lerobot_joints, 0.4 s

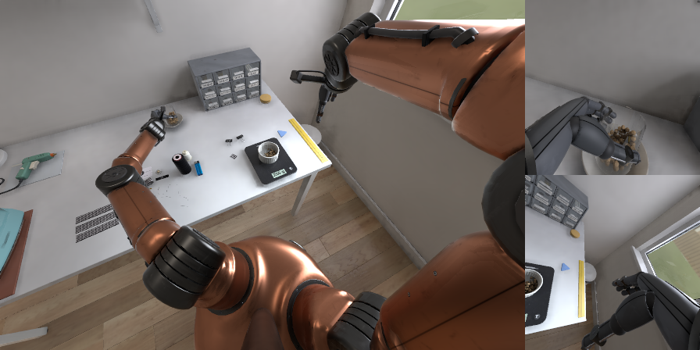R joints -53 25 -25 94 -35 44 47, 499 11 330, 0 0 -100, 100 0 0, 81, tips 13 -10 103, 18 89 104, 3 90 105, -11 90 102. L joints 76 80 75 53 28 -15 -47, 569 714 60, 87 -5 -50, -9 -99 -7, 59, tips 14 1 106, 16 -71 106, 3 -71 106, -11 -68 102. Torso joints 18. Camera 45 24 653, 50 18 -85, 34 -94 0
{"right_j1.pos": -52.9, "right_j2.pos": 24.7, "right_j3.pos": -24.8, "right_j4.pos": 94.3, "right_j5.pos": -35.1, "right_j6.pos": 44.0, "right_j7.pos": 47.0, "right_grip.pos": 100, "right_thumb_x.pos": 12.5, "right_thumb_y.pos": -10.3, "right_thumb_z.pos": 103.3, "right_index_x.pos": 17.8, "right_index_y.pos": 89.0, "right_index_z.pos": 104.3, "right_middle_x.pos": 3.3, "right_middle_y.pos": 89.6, "right_middle_z.pos": 105.3, "right_ring_x.pos": -10.6, "right_ring_y.pos": 89.9, "right_ring_z.pos": 102.2, "left_j1.pos": 76.5, "left_j2.pos": 79.7, "left_j3.pos": 74.7, "left_j4.pos": 52.7, "left_j5.pos": 28.3, "left_j6.pos": -15.1, "left_j7.pos": -47.1, "left_grip.pos": 73, "left_thumb_x.pos": 14.3, "left_thumb_y.pos": 1.0, "left_thumb_z.pos": 105.5, "left_index_x.pos": 16.3, "left_index_y.pos": -71.0, "left_index_z.pos": 105.9, "left_middle_x.pos": 2.7, "left_middle_y.pos": -70.8, "left_middle_z.pos": 106.1, "left_ring_x.pos": -11.1, "left_ring_y.pos": -68.0, "left_ring_z.pos": 102.2, "t1.pos": 18.4}

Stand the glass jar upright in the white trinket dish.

{"right_j1.pos": -52.9, "right_j2.pos": 24.8, "right_j3.pos": -24.8, "right_j4.pos": 94.3, "right_j5.pos": -35.0, "right_j6.pos": 44.0, "right_j7.pos": 47.0, "right_grip.pos": 100, "right_thumb_x.pos": 12.5, "right_thumb_y.pos": -10.3, "right_thumb_z.pos": 103.3, "right_index_x.pos": 17.8, "right_index_y.pos": 89.0, "right_index_z.pos": 104.3, "right_middle_x.pos": 3.3, "right_middle_y.pos": 89.6, "right_middle_z.pos": 105.3, "right_ring_x.pos": -10.6, "right_ring_y.pos": 89.9, "right_ring_z.pos": 102.2, "left_j1.pos": 76.1, "left_j2.pos": 80.0, "left_j3.pos": 74.5, "left_j4.pos": 52.0, "left_j5.pos": 28.2, "left_j6.pos": -14.7, "left_j7.pos": -47.1, "left_grip.pos": 75, "left_thumb_x.pos": 14.3, "left_thumb_y.pos": 3.3, "left_thumb_z.pos": 105.5, "left_index_x.pos": 16.3, "left_index_y.pos": -73.2, "left_index_z.pos": 105.9, "left_middle_x.pos": 3.0, "left_middle_y.pos": -73.0, "left_middle_z.pos": 105.9, "left_ring_x.pos": -11.0, "left_ring_y.pos": -70.3, "left_ring_z.pos": 102.2, "t1.pos": 18.3}
